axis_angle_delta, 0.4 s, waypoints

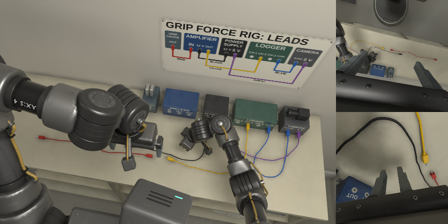R 551 -22 55, 14 29 -95, -92 40 -1, 25. L 304 89 547, 0 0 -100, 0 100 0, 110. Base. Camera 57 -42 1235, 47 9 -88, 18 -98 -1

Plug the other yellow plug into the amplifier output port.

right position: -5.7 3.5 -1.0; rotation: -0.55 0.27 0.79 10.7; gripper: 2.8
left position: 0.0 -0.1 0.1
base: 0.0 0.0 0.0
